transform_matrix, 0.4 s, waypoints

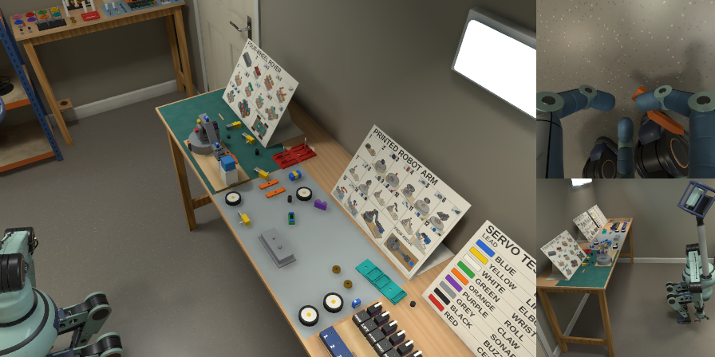R -155 145 103, -21 -23 -95, 94 23 -27, 26, tips 0 -21 132, 18 10 132, -18 11 133. Base. Camera 358 -1071 2008, 34 63 -70, 88 -48 -1
matrix: -0.279 0.936 -0.213 -0.155 0.946 0.229 -0.231 0.145 -0.167 -0.266 -0.949 0.103; gripper: 0.026; thumb: 0.000 -0.021 0.132; index: 0.018 0.010 0.132; middle: -0.018 0.011 0.133
base: 0.000 0.000 0.000

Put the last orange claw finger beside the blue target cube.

matrix: -0.279 0.937 -0.213 -0.132 0.946 0.229 -0.231 0.165 -0.167 -0.265 -0.949 0.102; thumb: 0.000 -0.020 0.132; index: 0.018 0.011 0.132
